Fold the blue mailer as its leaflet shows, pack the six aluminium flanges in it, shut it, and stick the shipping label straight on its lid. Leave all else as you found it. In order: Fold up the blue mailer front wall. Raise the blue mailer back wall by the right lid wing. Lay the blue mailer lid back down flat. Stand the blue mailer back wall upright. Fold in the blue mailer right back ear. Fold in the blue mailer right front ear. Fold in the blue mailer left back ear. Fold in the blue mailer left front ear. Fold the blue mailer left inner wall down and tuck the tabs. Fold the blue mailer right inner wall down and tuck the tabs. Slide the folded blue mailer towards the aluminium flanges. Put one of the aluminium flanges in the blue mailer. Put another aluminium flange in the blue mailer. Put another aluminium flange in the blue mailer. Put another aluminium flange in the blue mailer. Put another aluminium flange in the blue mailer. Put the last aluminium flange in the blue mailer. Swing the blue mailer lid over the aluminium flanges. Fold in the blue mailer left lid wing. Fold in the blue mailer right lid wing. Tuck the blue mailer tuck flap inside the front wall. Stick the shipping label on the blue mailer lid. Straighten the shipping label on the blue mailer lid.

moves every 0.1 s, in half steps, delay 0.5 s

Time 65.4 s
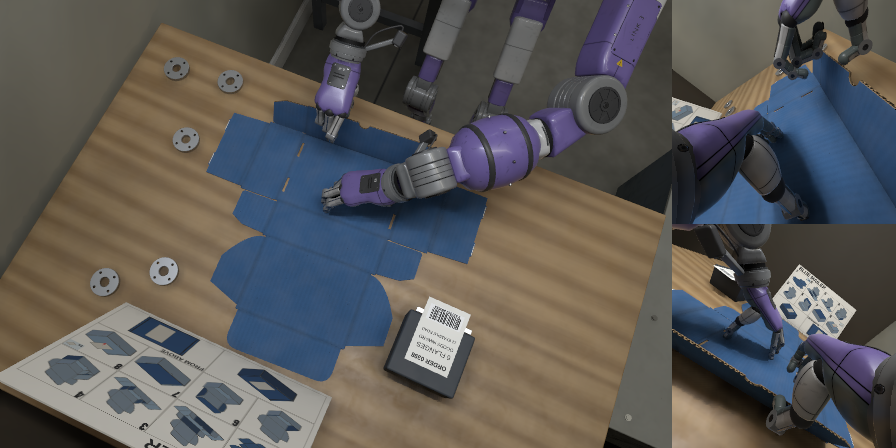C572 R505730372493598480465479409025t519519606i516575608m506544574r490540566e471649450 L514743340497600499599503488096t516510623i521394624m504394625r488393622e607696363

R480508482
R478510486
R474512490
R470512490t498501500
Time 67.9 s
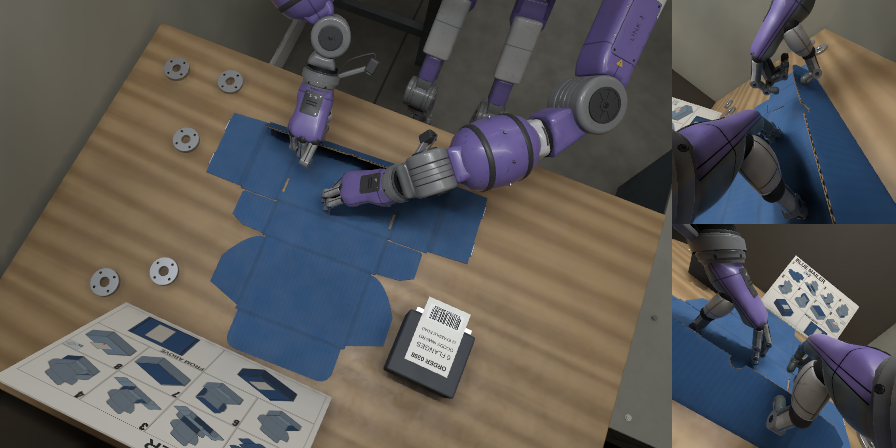C572 R493734361493598480465479409025t518519606i516575608m506544574r490540566e472649446 L515743340497600499599503489096t516510623i521394624m504393625r488393622e607696363

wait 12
Lm500505502
hold
hold
hold
R498500502t499502499
R502496508
R504494514
R504494518
R506496520
R508498520
R508498522t500500501
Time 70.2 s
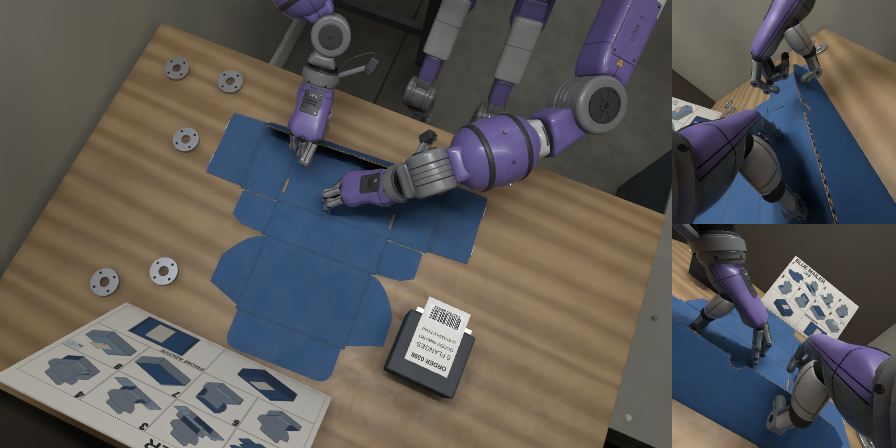C572 R493733362493598480465479409025t518519606i516575608m506544574r490540566e472649447 L514743340497600499599503489096t516510623i521394624m504394625r488393622e607696363

R506500520t500499501
R506502518t499499501
R506502516
R506502512
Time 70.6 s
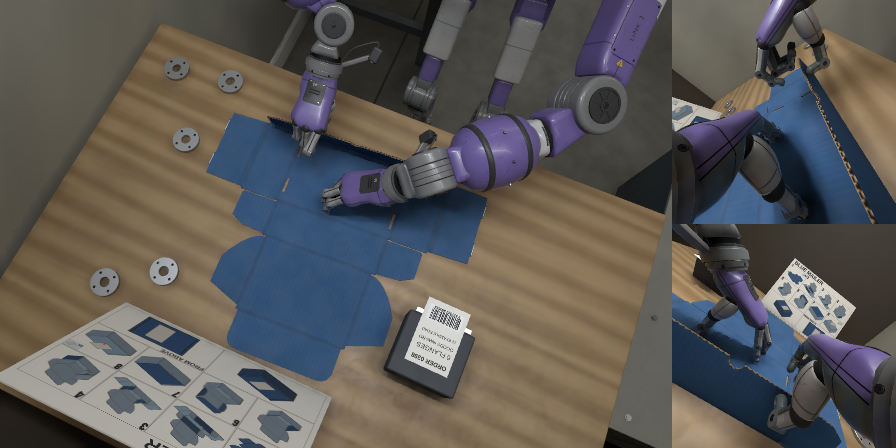C572 R495731367492598480465479409024t518521605i516575608m506544574r490540566e471649451 L514743340497600499599503489096t516510623i521394624m504394625r488393622e607696363

R502502508
Lm500504502
hold
hold
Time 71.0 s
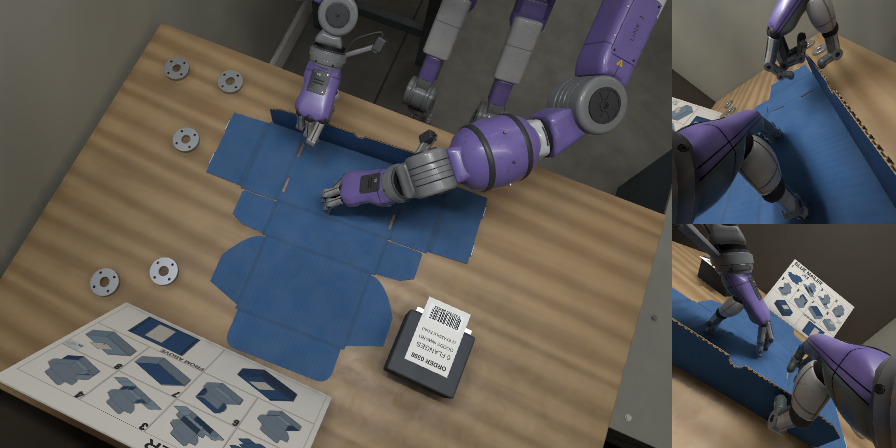C572 R496731371493598480465479409024t517520606i516575608m506544574r490540566e470649454 L514743340497600499599503489096t516510623i521394624m504394625r488393622e607696363

hold
hold
hold
hold
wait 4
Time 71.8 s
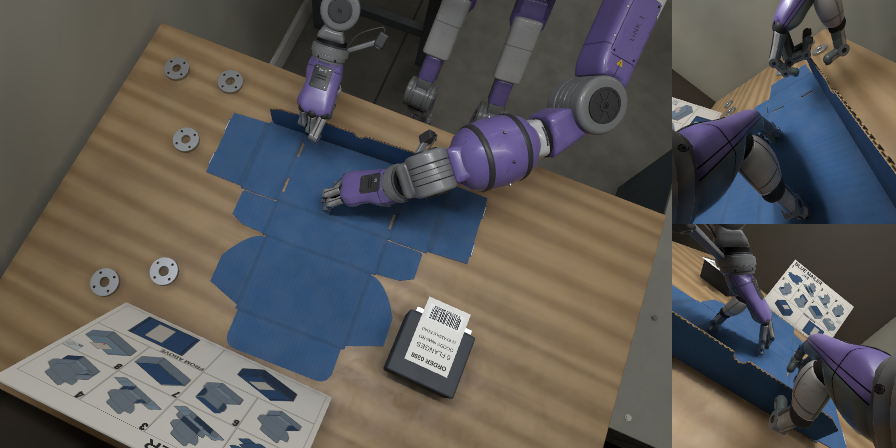C572 R497731372493598480465479409025t517520607i516575608m506544574r490540566e470650456 L514743340497600499599503489096t516510623i521394624m504394625r488393622e607696363

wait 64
R500482500504502498500
R498462500508504496500
R492450494512508496500 Lm499503503
R484448484514510494500
R464452462514512494500
R444462444514514494500t500499500
R439478432512514494500 Lm500504501
R447494430510512494500t500498500i500501500
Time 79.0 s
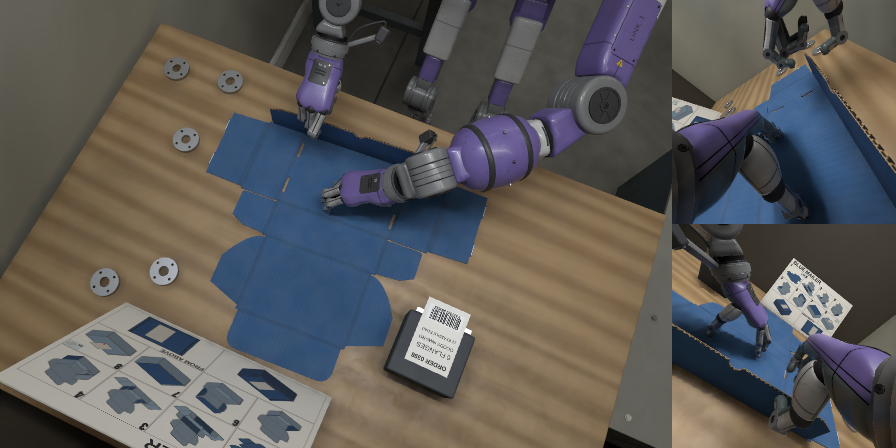C572 R497726373494599484463483409025t517520607i516575608m506544574r490540566e470647457 L514743340497600499599503489096t516510623i521394624m504394625r488393622e607696363

R451504428510510494500
R457512430510510494500e514522438
R463520434508508494500e502546446
R468528446506506496500i500501500e498554456
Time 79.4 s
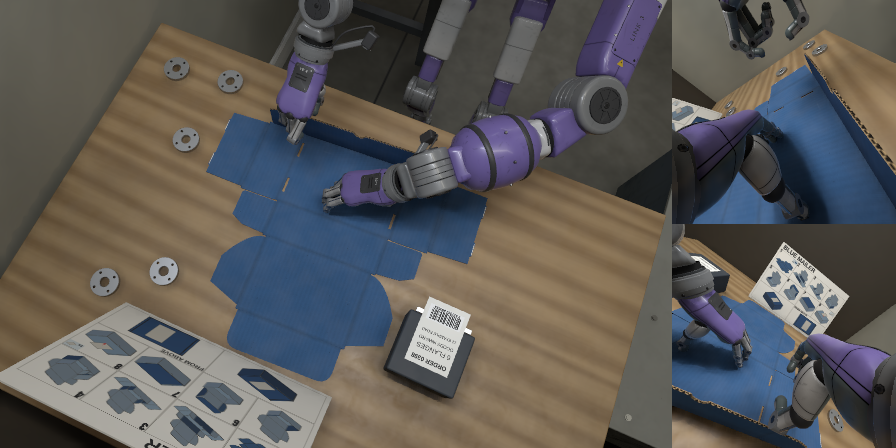C572 R489716365497600494454494412025t517519607i516575608m506544574r490540566e475636453 L515743340497600499599503488096t516510623i521394624m504394626r488393622e607696363

R474526458506504498500e500548464
R482524470504504498500e500540474
R490514480 L506532502
hold
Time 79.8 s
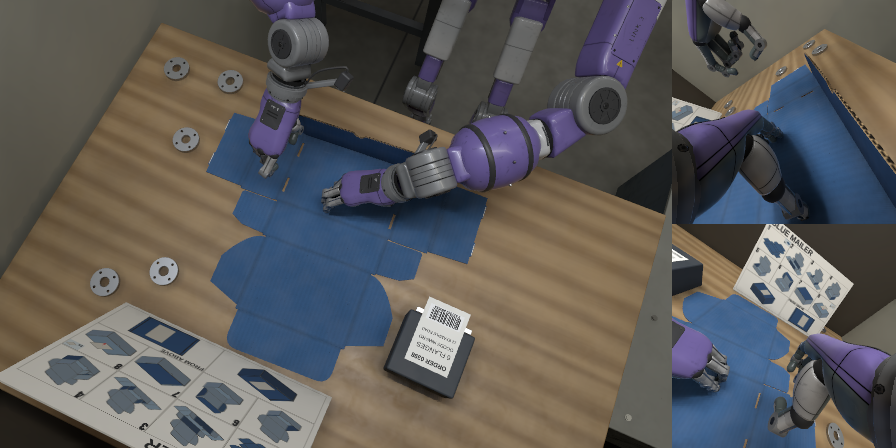C572 R479717350502600502447503415027t517518607i516576608m506544574r490540566e479635439 L514743340497600499599503489096t516510623i521394624m504394625r488393622e607696363

R498504498500500500500
hold
hold
hold
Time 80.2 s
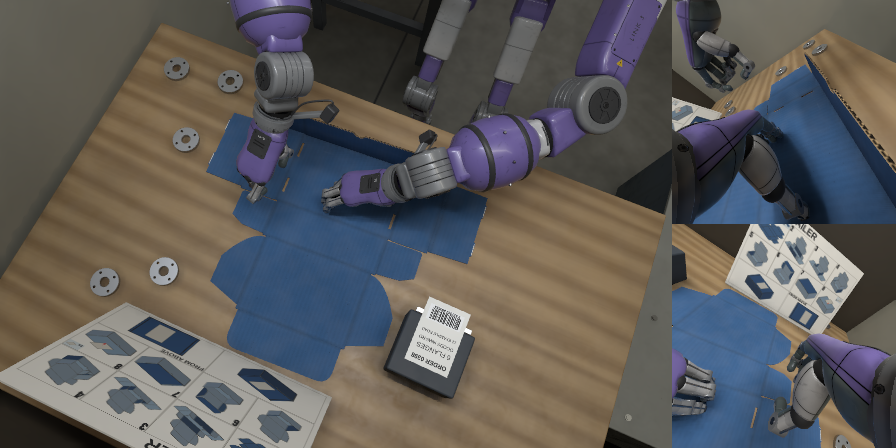C572 R475722342504600506445507417027t517518607i516577608m506544574r490540566e480646430 L514743340497600499599503488096t516510623i521394624m504394625r488393622e607696364

hold
Lm500503502
hold
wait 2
L508532504 B501500500
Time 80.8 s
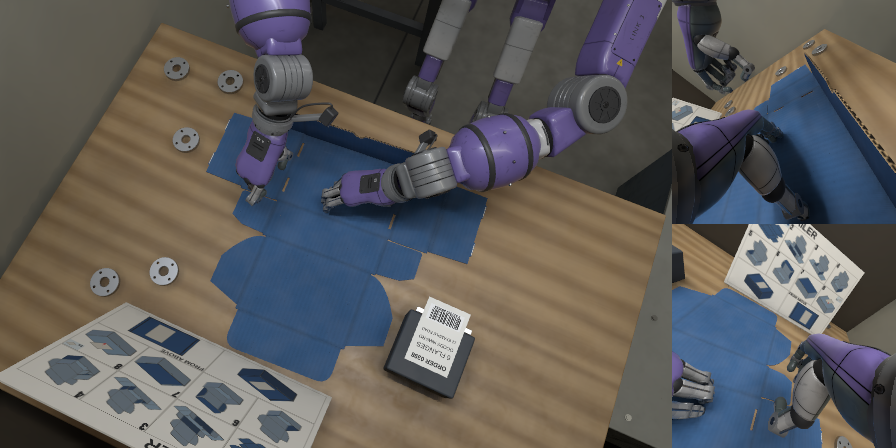C572 R475722342504600506445507417027t517518607i516577608m506544574r490540566e480646430 L514743340497600499599503488096t516510623i521394624m504394625r488393622e607696364

L510532508 B503500500
L510532510m500503501 B505499500
L512532512 B506499500
L514532516 B508499500
L516532518 B509499500
L516532520m500504502 B511499500
L518532524 B512499500
L520532526 B513499500
